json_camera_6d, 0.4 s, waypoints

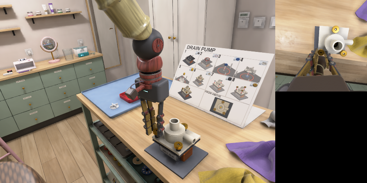R 58 124 585, 11 90 43, 73 22 -65, 24. Camera 466, -11 -90 -42
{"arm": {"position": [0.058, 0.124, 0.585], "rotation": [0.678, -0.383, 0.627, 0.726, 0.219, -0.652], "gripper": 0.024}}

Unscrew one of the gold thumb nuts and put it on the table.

{"arm": {"position": [0.056, 0.113, 0.580], "rotation": [0.674, -0.383, 0.632, 0.729, 0.210, -0.651], "gripper": 0.010}}
